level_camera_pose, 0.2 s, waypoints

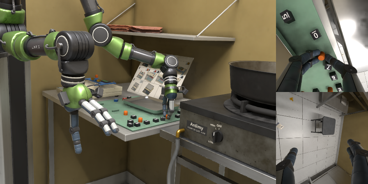R -98 275 690, 45 81 -38, 62 -58 -53, 126, tips 0 -75 146, 12 74 147, -12 74 147. L 160 395 1329, -2 100 8, 16 9 -98, 11, tips 0 15 145, 12 -13 146, -12 -14 146. Base. Camera 423, 1 21 98, 100 -5 0
R475569423545581462562442447126t500500500i500500500m500500500 L540599582498600508516509402011t500500500i500500500m500500500 B500500500

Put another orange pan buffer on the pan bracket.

L540598582498600508516509402000t500494497i500504498m500507498
